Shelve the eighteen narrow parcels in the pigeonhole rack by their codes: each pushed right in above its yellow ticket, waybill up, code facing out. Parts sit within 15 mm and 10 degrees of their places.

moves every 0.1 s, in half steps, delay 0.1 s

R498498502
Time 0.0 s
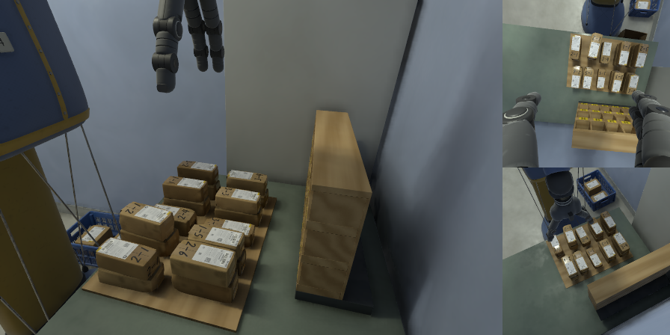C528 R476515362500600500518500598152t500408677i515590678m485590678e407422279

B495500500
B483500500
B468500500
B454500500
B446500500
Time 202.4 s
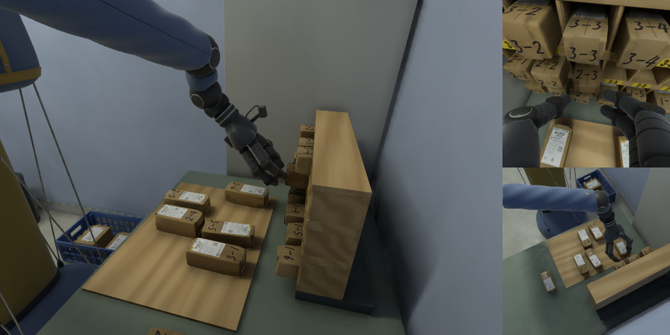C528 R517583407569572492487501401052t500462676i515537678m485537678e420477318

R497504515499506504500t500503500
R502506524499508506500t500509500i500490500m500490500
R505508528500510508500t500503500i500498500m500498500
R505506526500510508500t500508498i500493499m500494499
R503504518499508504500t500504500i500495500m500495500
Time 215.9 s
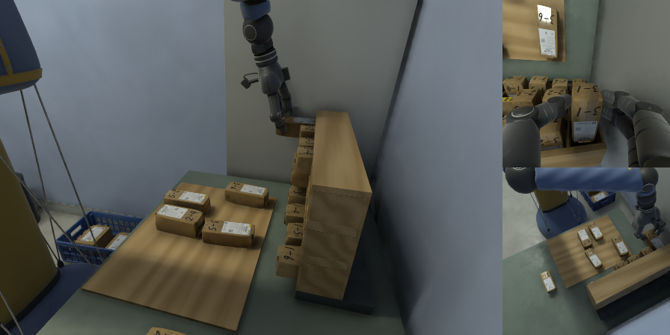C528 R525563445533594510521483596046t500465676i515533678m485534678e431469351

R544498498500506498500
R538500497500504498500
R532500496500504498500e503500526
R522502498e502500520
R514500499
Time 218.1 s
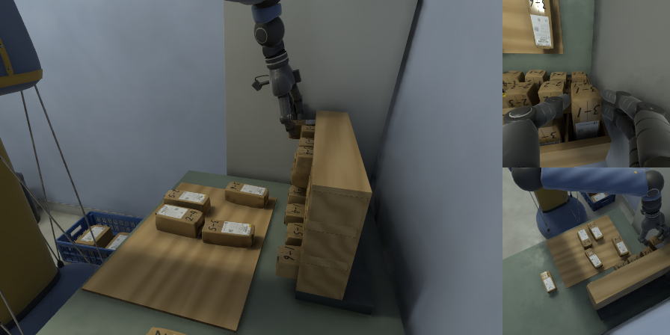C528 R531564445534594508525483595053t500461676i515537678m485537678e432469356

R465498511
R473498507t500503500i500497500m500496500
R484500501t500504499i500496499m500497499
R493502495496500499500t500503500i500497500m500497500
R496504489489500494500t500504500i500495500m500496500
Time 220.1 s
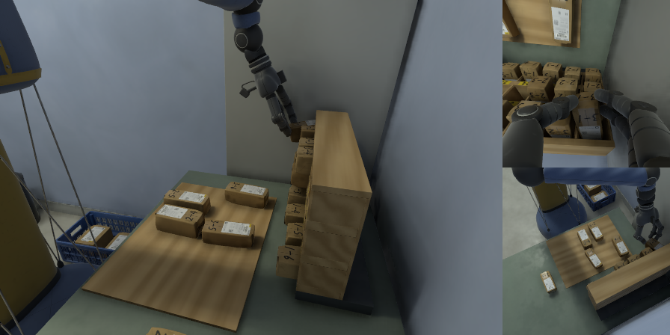C528 R527565440546588491521499598031t500475674i515522676m485535678e433465358

hold
Rt500508498i500498499m500484497
hold
R506502499t500509498i500497499m500483497
R505502503500502500500
R503502507t500511497i500496499m500481496
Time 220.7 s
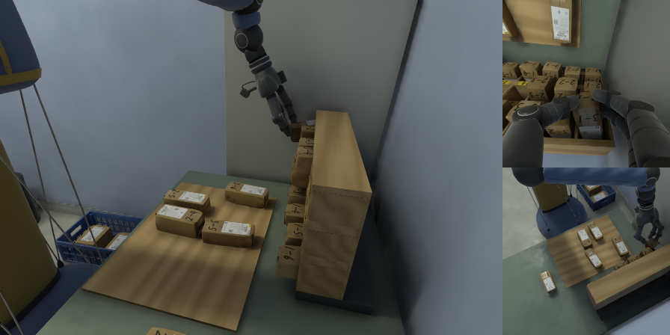C528 R527565440546588491522499598028t500476674i515518675m485536678e433466358

R498502513502504500500t500512496i500496499m500479495
R495500517504504499500
R492500520504502499500
R493496516502502500500t500508498i500497499m500484496
R492494512502502500500t500503500i500498500m500488498
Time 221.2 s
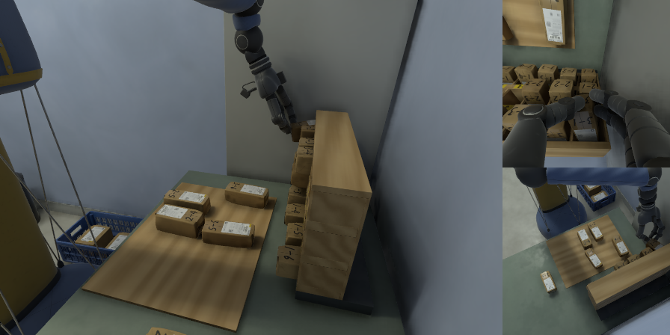C528 R527566444546588491524497597009t500487671i515514674m485523676e433467360

R495494505506500499500t500499502i500500501m500494499
R498494502510496498500t500496503i500502502m500497500
R502492500515492495500t500486506i500511504m500506503
R506492501519490494500t500487504m500507503
R507492503520492496500
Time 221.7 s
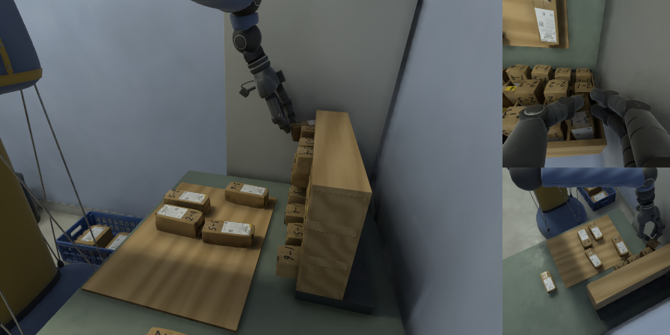C528 R527565445548588500521489597016t500481675i515518677m485521677e432468355

R507490507520494496500m500502500
R506490509516494497500
R505492505510496498500m500499499e493510475
R501494504506498499500e497502486
R498498502
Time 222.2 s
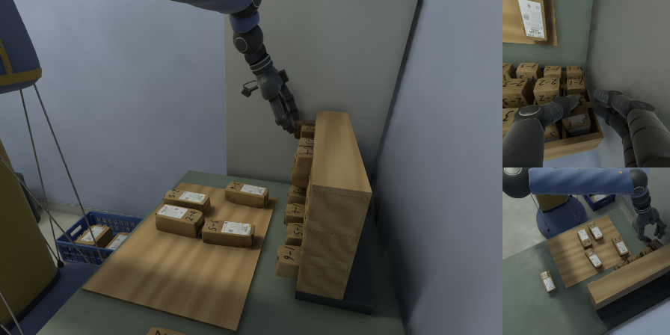C528 R529564446549586513517477596027t500475676i515523678m485524678e430471344

hold
hold
R498498502504498499500t500504500i500496500m500496500
R501498504508496499500t500502499i500498499m500498499
R503498504510496498500t500508498i500493498m500494499
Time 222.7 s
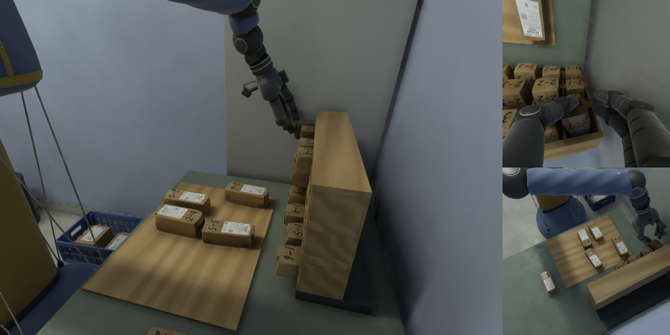C528 R529564446550585515516474595024t500476676i515522678m485522678e429471342

R505498507509496496500t500513495i500489496m500490497
R508498509507498497500t500516494i500487496m500488496
R510498508506498499500i500490497m500490497
R510498508504498499500t500503500i500497500m500496499
R510498508504498499500t500495504i500503502m500502502
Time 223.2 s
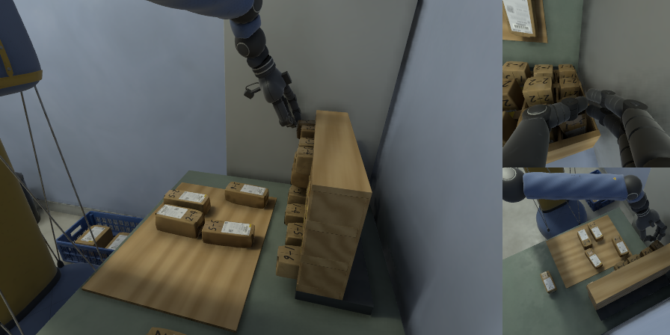C528 R531563448551583522513467594000t500493670i515509674m485510674e428474339

R508496509t500493505i500504503
R507498505i500505502m500503502
Rt500487505i500507502m500506502
Rt500486506
Rt500485505
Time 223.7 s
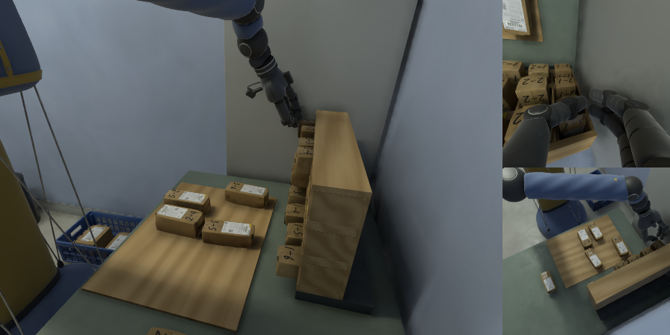C528 R532563449550583524512466593004t500489673i515515677m485515677e428475340

Rt500485505
Rt500485505i500502501m500502501
R497498496t500486504
R489498494t500484504i500503500m500503500
R470496493t500487502
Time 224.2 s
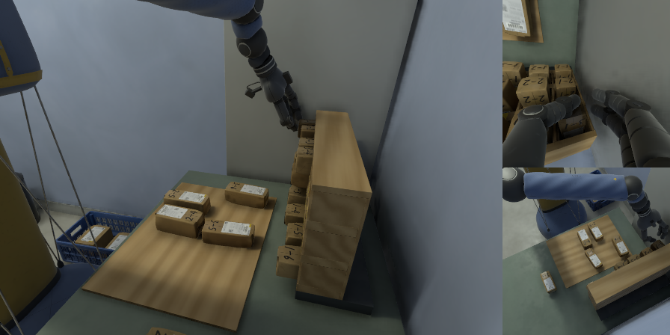C528 R531563449550583524512466593021t500476678i515519678m485519678e428475339

R452494495t500495500i500504500m500504500
R441496491499500504500t500504498e491498473
R437502481496500511500i500505500m500505500e494492479
R435510467491498518500e495490485
R433522456489498527500t500500499i500505500m500505500e499492492
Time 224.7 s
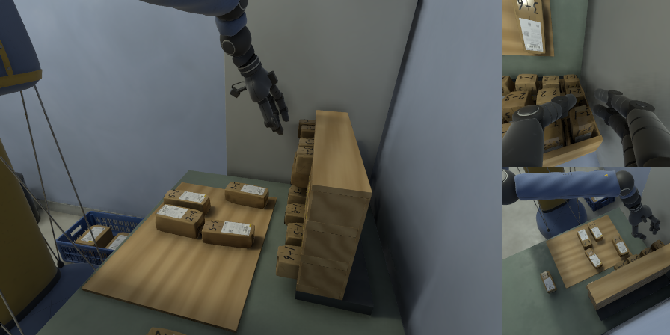C528 R521563446548584523513467593030t500471678i515523678m485523678e426474332

R435522445485500531500i500503500m500503500e499486496
R432528440484500534500t500497499i500504500m500504500e500492498
R432520441484500534500t500498500e500488502
R430528442484500536500t500496500i500504500m500504500e504478509
R432526443484498536500e510442519
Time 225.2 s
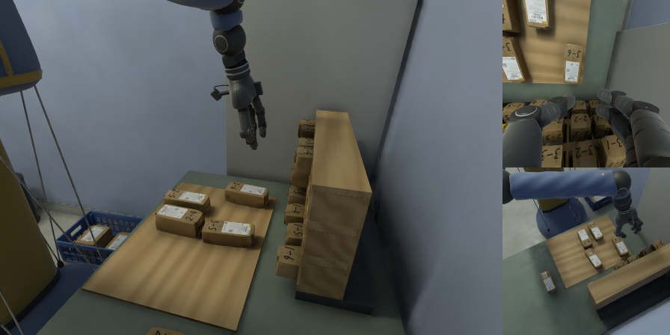C528 R503570431526596514519481596037t500470676i515529678m485529678e425471329

R434526443486498535500t500496500i500504500m500504500
R436528443489500537500t500497500
R442530440493500538500t500496500i500504500m500504500e506440523
R450540440499500537500e506442521
R458540441505502538500t500496500i500504500m500504500e504474509
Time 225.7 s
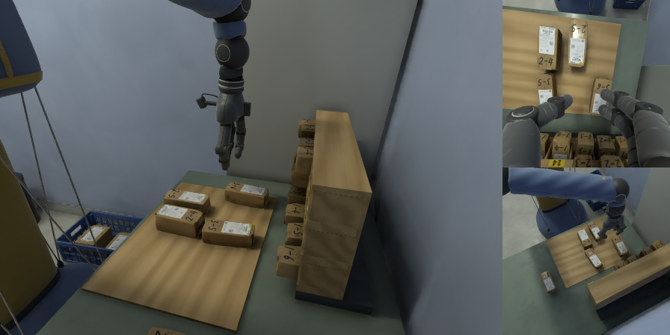C528 R485579414493600504521497598048t500464677i515534678m485534678e426460330

R459550443509504539500t500497500i500504500m500504500e502526502
R465546442511502539500t500496500i500504500m500504500e505536505
R463552444513502538500t500496500i500504500m500504500e507532517
R463550444511502537500t500496500i500504500m500504500e509532529
R466544447511502535500t500496500i500504500m500504500e513540536
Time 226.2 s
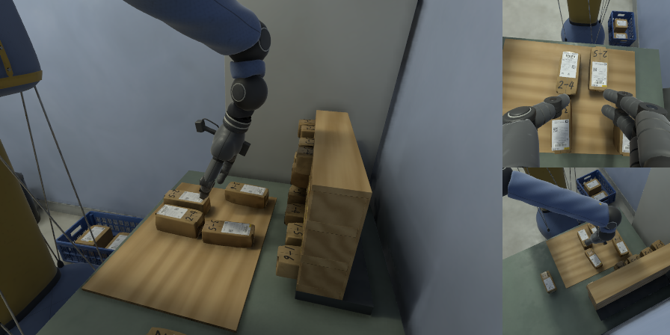C528 R474592399461591514524495597058t500459677i515540678m485539678e426461331

R465542454510502533500t500496500i500504500m500504500e514552542
R473532464507502525500e515536548
R481522477503502518500e513518548
R490508492e511506537
hold
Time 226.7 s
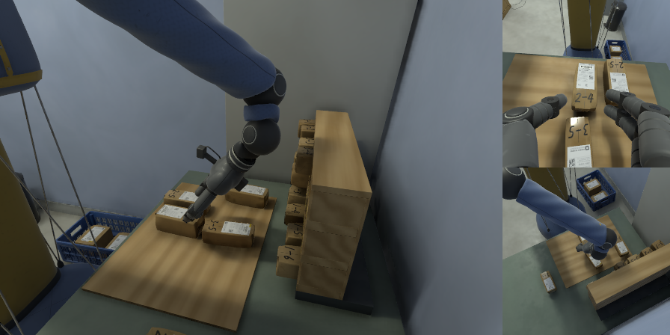C528 R467601389442579521527494596066t500455677i515544678m485544678e428468338

hold
hold
hold
R498498502500500500500
R496504503
R494516503
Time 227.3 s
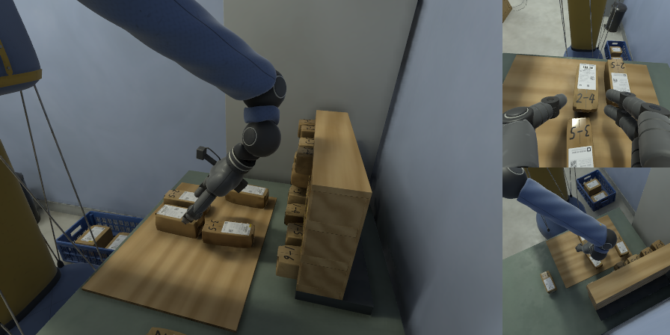C528 R467601389442579521527494596066t500455677i515544678m485544678e428468339

R493530503
R491540506
R491540506t500501500
R491534504
R491526504
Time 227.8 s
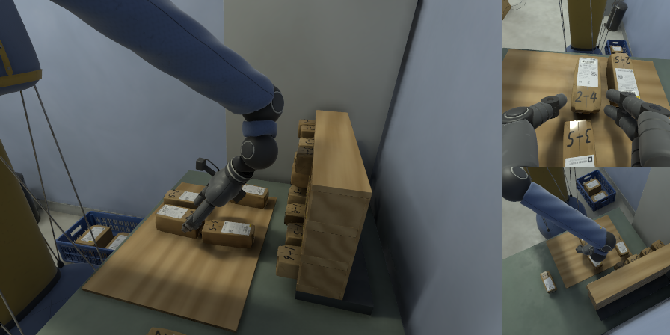C528 R466609390442579521527494596066t500455677i515544678m485544678e429475341

R493516503
R493508503
hold
hold
R498498500
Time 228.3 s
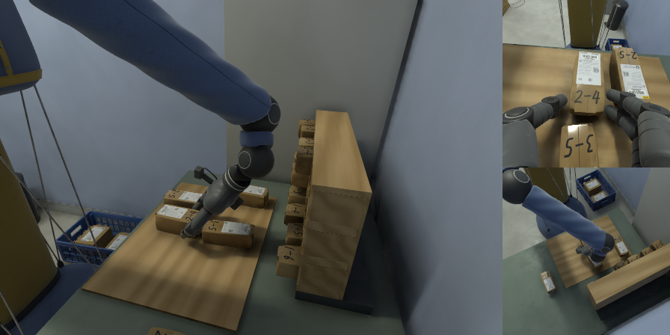C528 R465614390442579521527494596066t500455677i515544678m485544678e428478341

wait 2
Rt500504500i500496500m500496500
Rt500511500i500489500m500489500
Rt500505499i500496499m500496499
Rt500502500i500499500m500498500
Rt500504499i500497499m500497499
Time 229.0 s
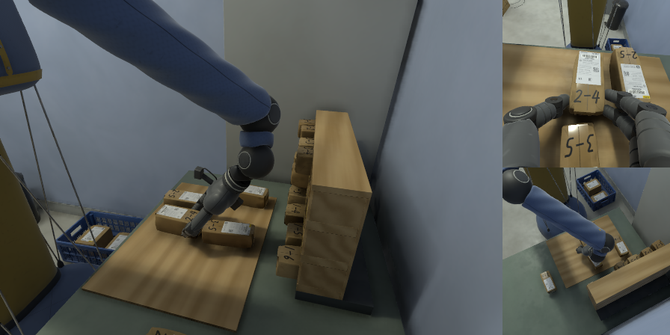C528 R465614390442579521527494596054t500461677i515538678m485538678e428478341

Rt500511498i500491499m500491499
Rt500518496i500486498m500486498
Rt500519495i500485497m500486497
Ri500485497m500486497
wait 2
R498488502
R498478500
R498462500
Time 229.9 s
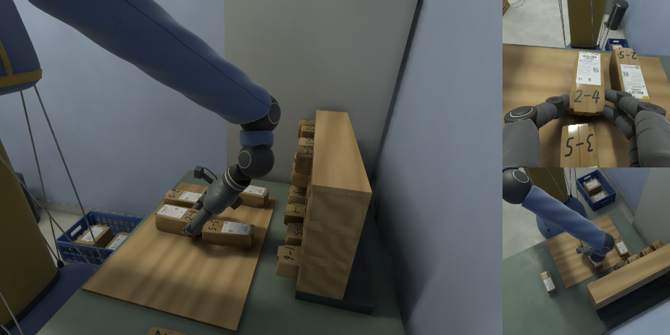C528 R465613390442579521527494596051t500463676i515537678m485536678e428478341

R496450501
R498442500500498500500
R498442500500496502500e505460507
R498448502500490500500e508458523
R499454504500482498500
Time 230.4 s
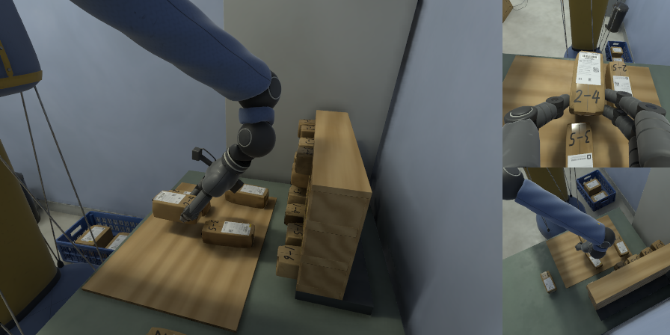C528 R465601390442579520525494597051t500463676i515537678m485536678e428468337

R501462504501474496500
R499476504501466494500
R501476506500462492500
R499474506500462492500
R499476506500462492500
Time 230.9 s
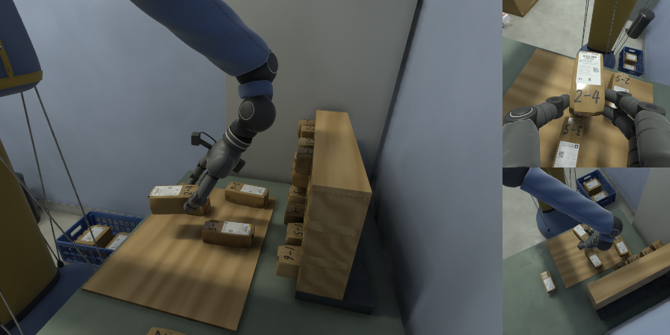C528 R465593390444582505498492600051t500463676i515537678m485536678e430457345

R499474506500462492500
R499476506500462492500
R499474506500464492500
R499476506500462492500e501458540
R501476506500462492500e499456539
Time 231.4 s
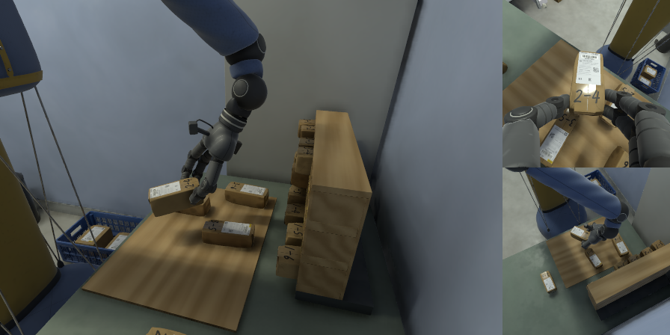C528 R466587390451586488464493593051t500463676i515537678m485536678e431445354

R500480508502462491500
R501482508503462493500e499480518
R505482505503462495500e500494510
R507486505503464495500
R505488507505464495500
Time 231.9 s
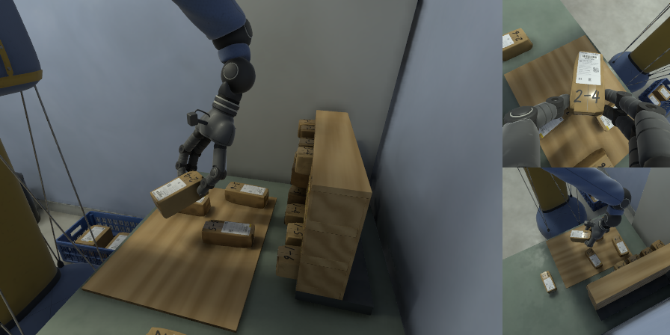C528 R467583391463590476434493575051t500463676i515537678m485536678e430436359

R506484509505462495500e499486506
R506484509506462497500e499496496
R506486509506462497500e498492498
R505488507505462495500e496486503
R505486507505462495500e497488494
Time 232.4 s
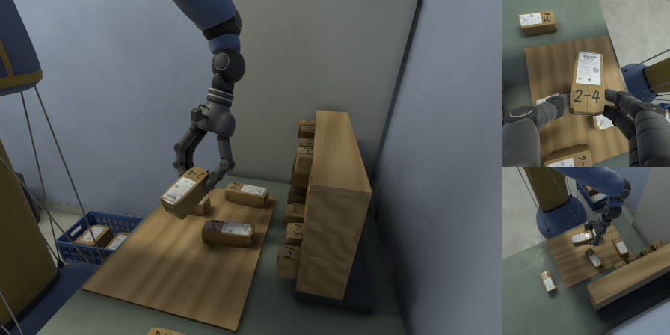C528 R469581392476592470413493548051t500463676i515537678m485536678e429432359

R505486507503464495500e499500486
R509488506501464496500e499498494
R511492506500462498500e500496512
R515494505496462499500e503502516
R517496505494462499500e504514511
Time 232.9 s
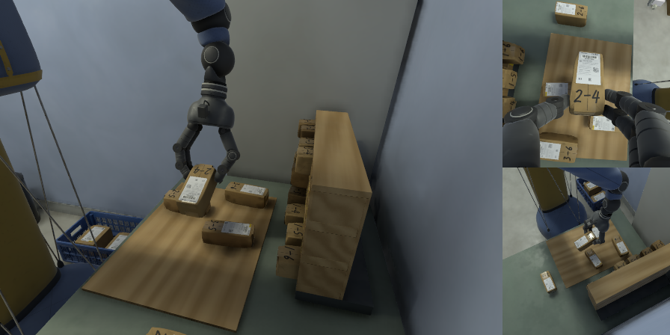C528 R472579393489593466401494516051t500463676i515537678m485536678e428428357

R515500505494462499500e505510515
R517500503491462498500
R517496503491462498500
R515500505493462497500
R517500503493462497500e501506508
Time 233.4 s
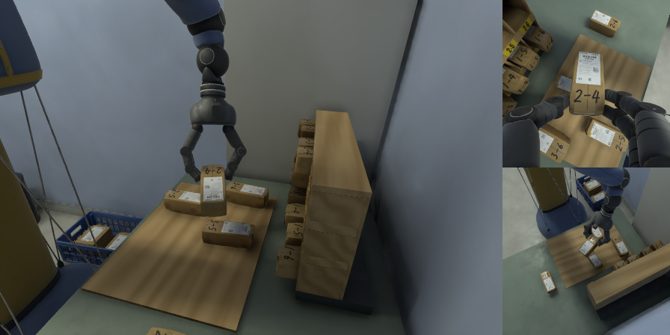C528 R477579393502591460401495486051t500463676i515537678m485536678e428427362

R517500503492462500500e503518495
R517500503492462500500e503518495
R518500501493464497500e502514489
R520500500493464495500e503522475
R522500500495462493500e503530463
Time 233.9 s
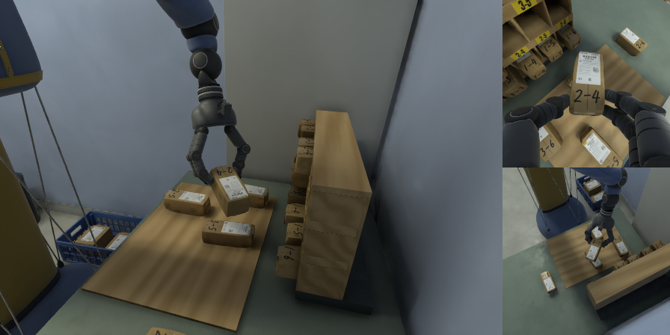C528 R483580393518589458413495451051t500463676i515537678m485536678e429429362

R523502502495462493500e500528459
R524504498495462493500e498528458
R526502499494462491500e499532449
R526502497494462491500e495534442
R524504498496462491500e493544432
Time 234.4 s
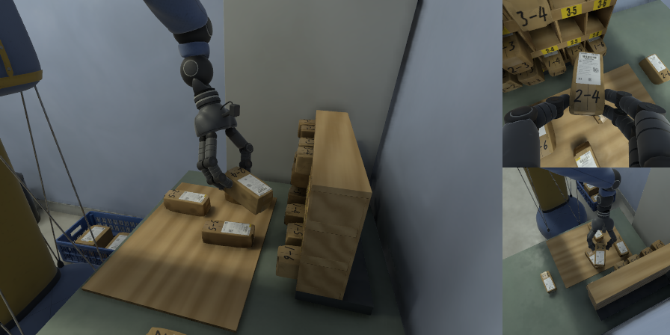C528 R491581392537585463435496424051t500463676i515537678m485536678e428435351

R526504497496462491500e489556419
R526500497496462491500e486546423
R526502497495464493500e483534432
R526502499497464493500e480538426
R524502500496464491500e479530429
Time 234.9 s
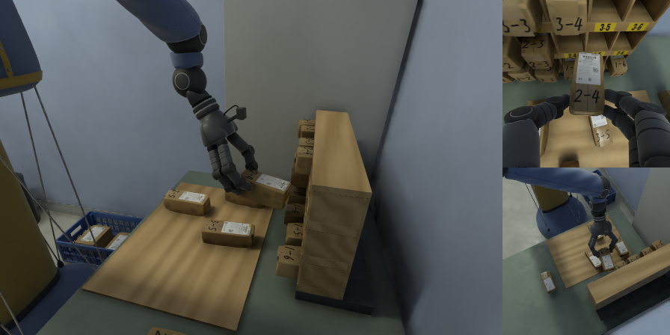C528 R499582391553581475463495407051t500463676i515537678m485536678e426444334

R522504496496466491500e479518441
R516500499497472494500e481514451
R510500500499482496500e484520458
R504498501e489516472
R500498502502496498500
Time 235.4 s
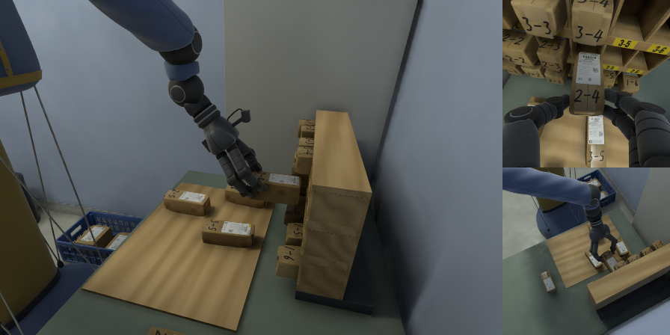C528 R504583391561578486485494401051t500463676i515537678m485536678e421449321

hold
hold
R507494503
R516492501502500498500
R530492498
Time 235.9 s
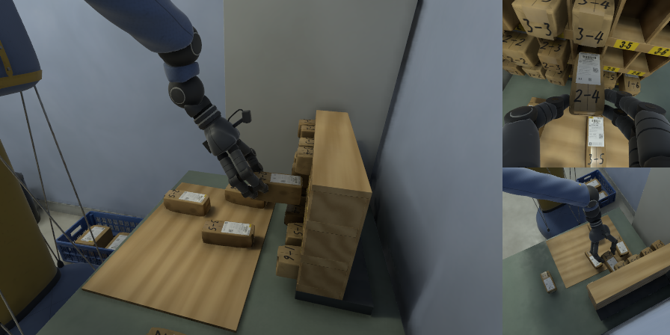C528 R505583391562577487486494401051t500463676i515537678m485536678e420449319

R538494495
R542496496500500498500e506504509
R542496498
R544496496
R540502497
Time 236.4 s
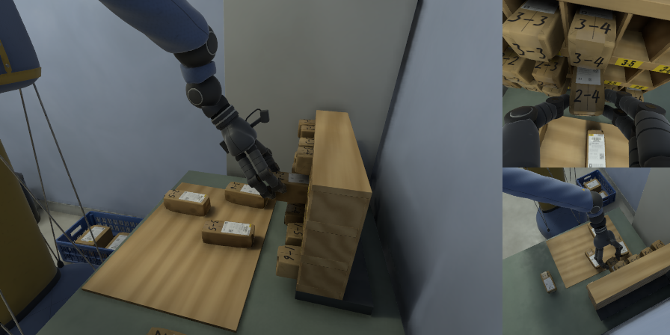C528 R516582389563577487486495401051t500463676i515537678m485536678e421449321

R536498495
R528500497
R520500500
R513498502
hold
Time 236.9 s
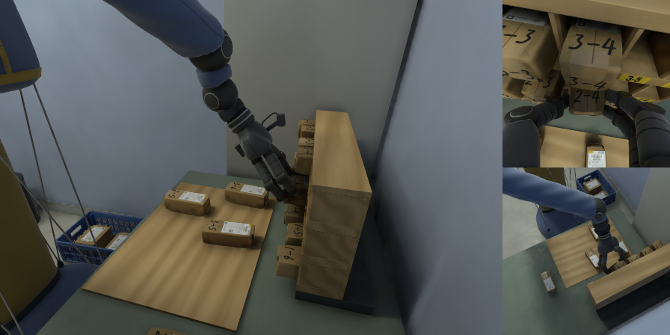C528 R524583388563577487486495401051t500463676i515537678m485536678e423452323

hold
hold
hold
R499498504t500513497i500489498m500489497
R498498502t500504499i500496499m500496499
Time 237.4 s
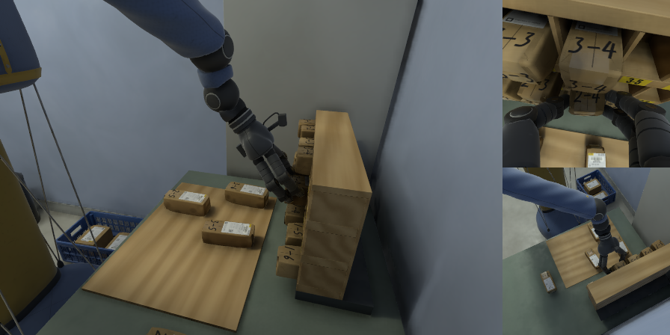C528 R525583388563577487486495401051t500463676i515537678m485536678e423452323

Rt500499500i500501500m500501500
Rt500498500i500502500m500502500
Rt500498500i500503500m500503500
hold
hold
Rt500499500i500500501
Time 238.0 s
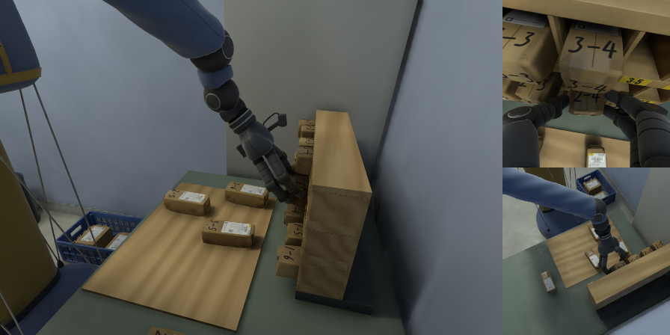C528 R525583388563577487486495401057t500460676i515540678m485539678e423452323

R496496503i500499500
R487496505i500499500
R475496507
R461498507t500499500
R451498509
R455498508
